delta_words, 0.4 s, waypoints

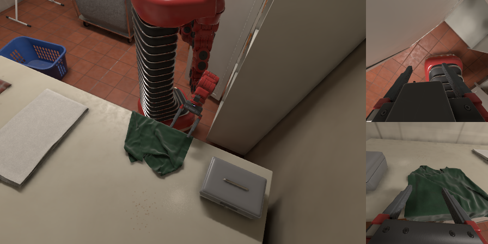R 81 772 436, -44 49 -75, -86 0 51, 80. L 335 1053 1437, 0 100 0, 38 0 -92, 80. Camera 1750, 10 84 53, 99 -12 0

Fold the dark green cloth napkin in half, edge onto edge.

R left 146 up 9 near 107 tipaway 9 cw 6 tipright 6 L right 0
